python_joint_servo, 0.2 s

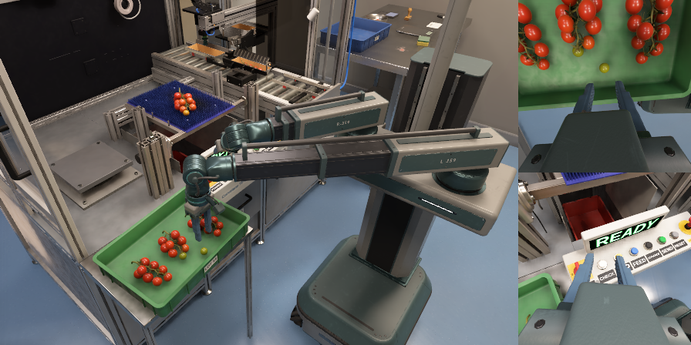R joints 30 14 14 -47 -89 89, 341 -537 186, -34 -65 -68, -88 47 0, 34. L joints -43 167 203 0 -90 -43, 612 -360 110, 0 0 -100, -100 -7 0, 33. Torso joints 604. Camera 1085 240 935, -61 -49 -62, -63 77 0
right.servo_j([0.518, 0.014, 0.014, -0.824, -1.549, 1.552])
right.gripper.move(0.034)
left.servo_j([-0.755, 0.167, 0.203, 0.003, -1.567, -0.746])
left.gripper.move(0.033)
torso.move(0.604)

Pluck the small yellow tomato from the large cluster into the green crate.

right.servo_j([0.526, 0.014, 0.014, -0.804, -1.543, 1.546])
torso.move(0.632)
